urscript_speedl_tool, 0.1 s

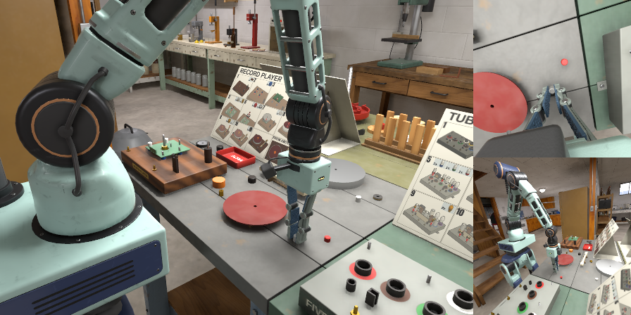R 136 462 643, -1 100 0, 61 0 -79, 13. Base. Camera 487, 0 40 92, 100 0 0

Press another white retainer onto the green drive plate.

speedl(in_tool([0.000, 0.000, 0.000, 0.00, 0.00, 0.00]), a=5)
rq_move(255)
set_base([0.000, 0.000, 0.00])
